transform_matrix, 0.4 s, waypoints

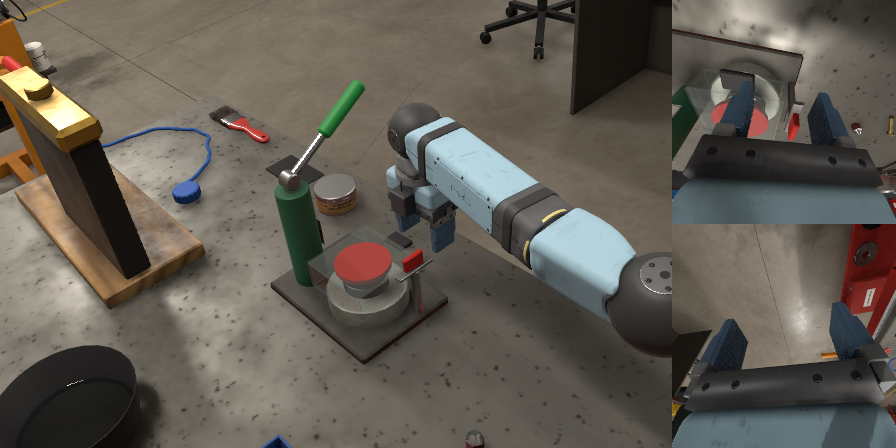R 586 85 321, 0 0 -100, 0 100 0, 94. L 494 646 137, 0 0 -100, -100 0 0, 62. Camera -148 1198 817, 68 -42 -61, -62 -77 -15
right matrix: -1.000 0.001 0.001 0.586 0.001 1.000 0.000 0.085 -0.001 0.000 -1.000 0.321; gripper: 0.094
left matrix: 0.001 -1.000 0.002 0.494 -1.000 -0.001 0.001 0.646 -0.001 -0.002 -1.000 0.137; gripper: 0.062

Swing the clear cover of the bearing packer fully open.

right matrix: -1.000 0.001 0.000 0.586 0.001 1.000 0.000 0.085 0.000 0.000 -1.000 0.320
left matrix: 0.000 -1.000 0.000 0.548 -1.000 0.000 0.000 0.639 0.000 0.000 -1.000 0.105
